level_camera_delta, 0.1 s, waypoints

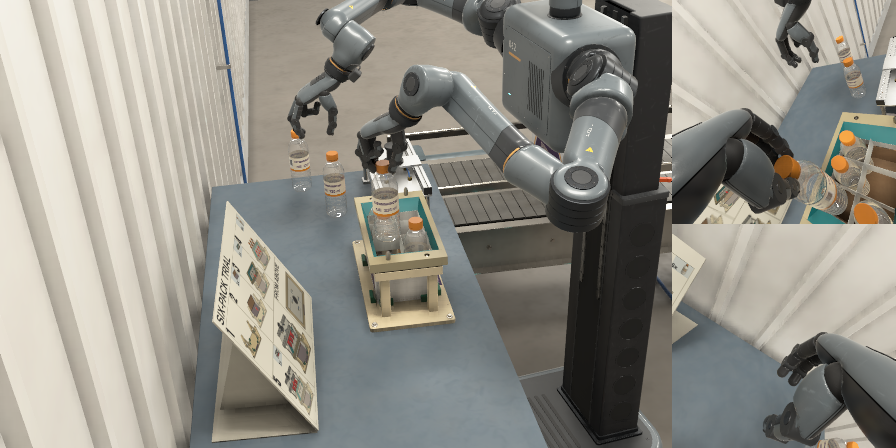R -107 776 1794, 0 100 0, -100 0 2, 48, tips 16 14 123, 27 79 124, 6 79 124, -13 40 67. L 38 752 1538, -1 100 2, 85 2 -52, 21, tips 17 -29 123, 25 -67 125, 6 -65 124, -14 -42 56. Base. Camera 1877, -4 50 87, 100 8 0

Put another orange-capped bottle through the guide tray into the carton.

R501499500500499500501t500500500i500500500m500501500r500500500 L501539499500500500486t505471488i498519494m500511495r500501501 B500500500
